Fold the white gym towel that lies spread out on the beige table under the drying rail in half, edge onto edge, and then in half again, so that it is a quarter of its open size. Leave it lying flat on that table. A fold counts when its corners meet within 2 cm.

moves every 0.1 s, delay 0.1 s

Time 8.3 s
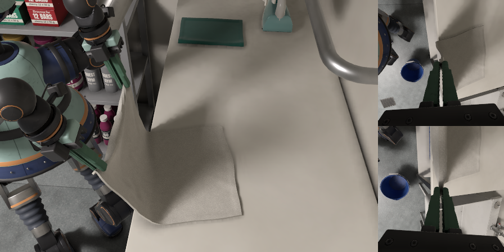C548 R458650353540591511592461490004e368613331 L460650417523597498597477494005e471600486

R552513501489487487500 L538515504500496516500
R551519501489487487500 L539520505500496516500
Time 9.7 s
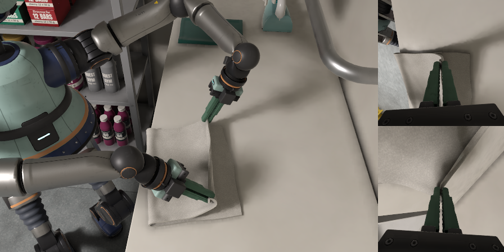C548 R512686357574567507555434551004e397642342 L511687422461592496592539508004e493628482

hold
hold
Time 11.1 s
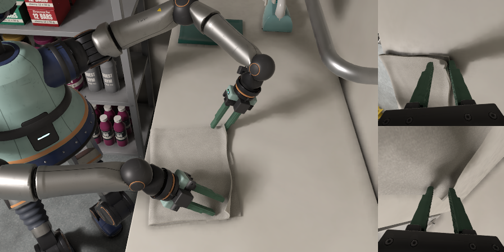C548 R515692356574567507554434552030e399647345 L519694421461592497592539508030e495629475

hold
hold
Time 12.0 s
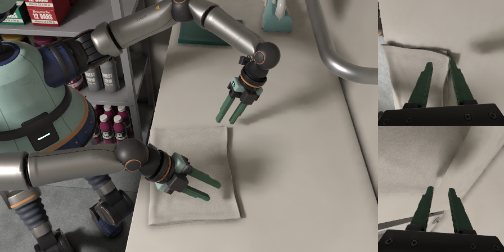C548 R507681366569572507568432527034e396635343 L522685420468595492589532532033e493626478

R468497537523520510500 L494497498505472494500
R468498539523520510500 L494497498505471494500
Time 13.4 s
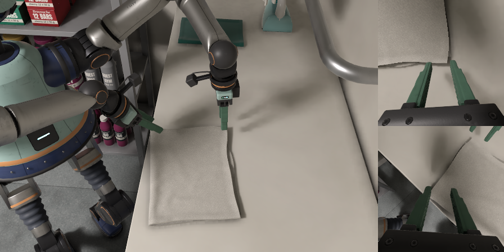C548 R474686417552579533554499416039e393621348 L522686419508600501493500600036e486613481

hold
hold
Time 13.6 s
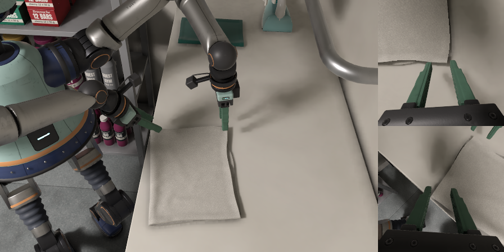C548 R473686417552579533553500415039e393620349 L522686419509600501492500600036e485613481

hold
hold
R504509499500499500500 L496508498
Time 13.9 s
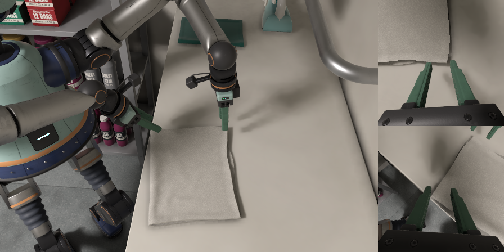C548 R473686417552579533553500415039e393620348 L522686419509600500492500600036e485613481

R507517498500498500500 L493516496500499501500
R507520498 L494520496500498501500
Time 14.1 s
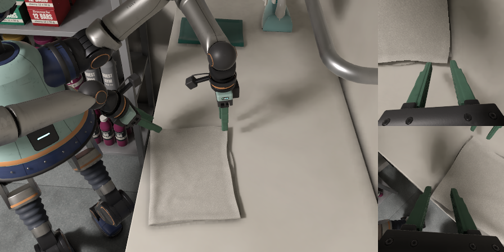C548 R474689417552579533554500416039e394623348 L521689418509600501492500600036e486614481

R505518499500499500500 L495518497
R502515499 L497514498
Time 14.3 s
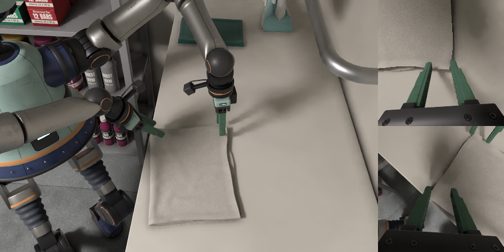C548 R476694416551579534555500417039e396626348 L520694417508600501491500600036e487615480

R500511500 L499511499
R500506500 L500507500
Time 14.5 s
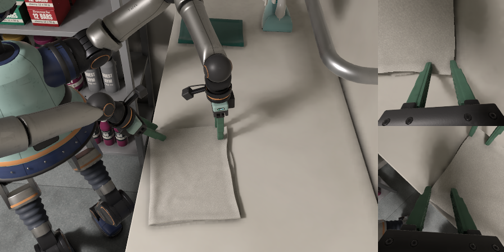C548 R476696416551579534555500417039e396627349 L520696417508600501491500600036e487615479

R500503500500500500497 L500503500500500500503
R500502500 L500502500500500500503
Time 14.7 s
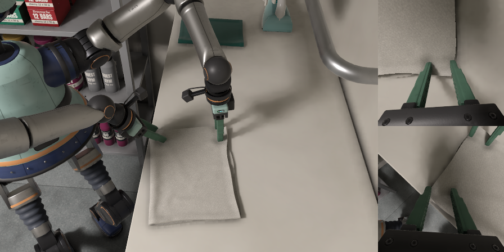C548 R476696416552579534555500417038e396627349 L520696417509600500491500600037e487615479

hold
L500502500500500500497
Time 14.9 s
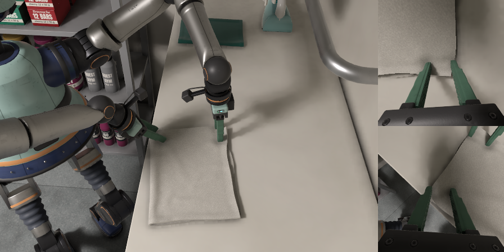C548 R476696416552579534555500417036e396627348 L520696417509600500490500600039e487615479

hold
hold
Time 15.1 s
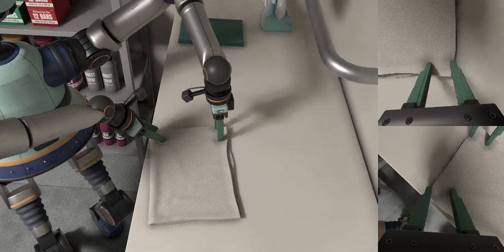C548 R476696416552579534555500417036e396627348 L520696417509600500490500600036e487615479

R500501500500500500490 L500502501500500500490
R501501501500500500490 L499501500501500500490
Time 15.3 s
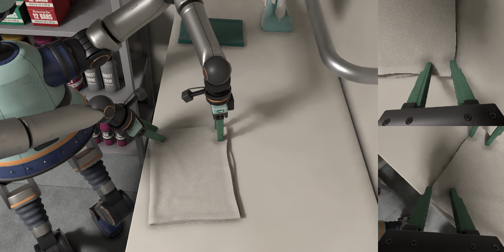C548 R476696416552578534555500417036e396627348 L520696417509600500490501600032e487615479

R500502500500500501490 L500501501501500500490
R499502500500500501490 L501501501500500501490
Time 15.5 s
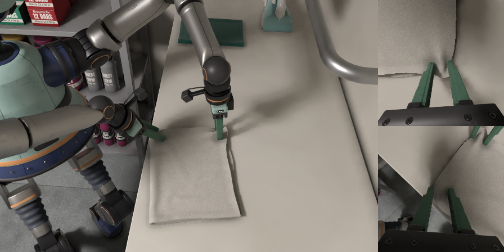C548 R476696416552578534555500417023e396627349 L519696417509600501490500600025e487615479

R500501500500500501490 L500501501500500501490
R500501501500500500492 L500502500500500500492
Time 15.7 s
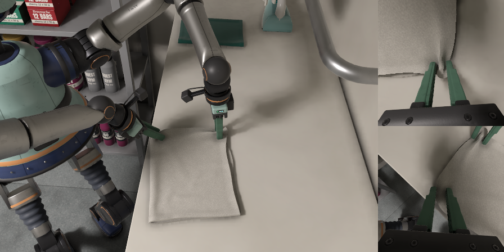C548 R476696416552579534555500417013e396627348 L519696417508600501490500600015e487615479

R500502501500500500493 L500502500500500500492
R499502500 L501501501500500500495
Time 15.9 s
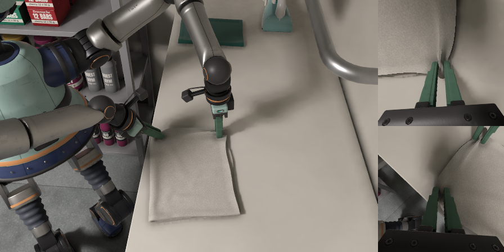C548 R476696416552578534555500417007e396627349 L519696417509600501490500600009e487615479

hold
R500501500 L500502500
